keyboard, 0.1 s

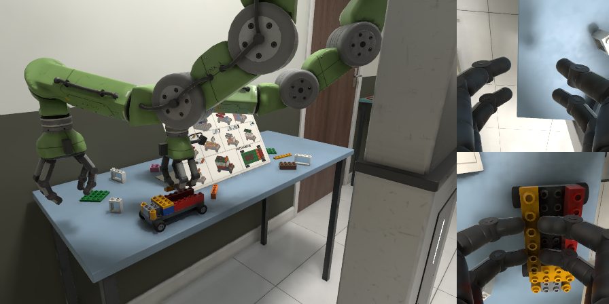R -134 345 743, 0 100 0, 64 0 -77, 10, tips 18 -14 130, 18 12 130, -18 13 130, -18 -13 130. L -371 301 621, 0 100 0, 69 0 73, 45, tips 19 31 147, 18 -30 147, -18 -31 147, -18 30 147. Base. Camera 413, 0 31 95, 100 0 0

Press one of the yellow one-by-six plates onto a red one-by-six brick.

R> a1 f1 s1 x2
